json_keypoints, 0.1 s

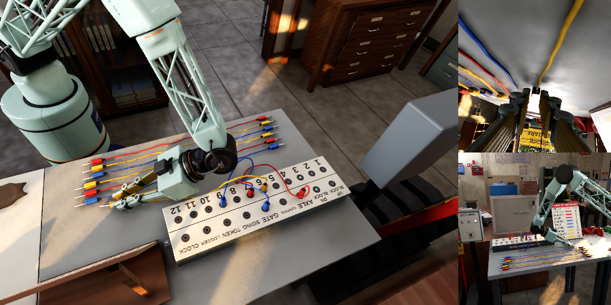R 223 -575 28, -85 17 -50, -20 -98 0, 19. Base. Camera 361 -997 700, 27 56 -79, 93 -38 5
{"arm": {"points": [325.0, -595.5, 87.7, 226.8, -555.7, 28.1, 219.0, -593.9, 28.1]}, "base": [0.0, 0.0, 0.000]}

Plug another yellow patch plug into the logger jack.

{"arm": {"points": [325.1, -595.5, 87.8, 225.0, -565.0, 28.3, 221.0, -584.6, 28.3]}, "base": [-0.1, 0.0, 0.000]}
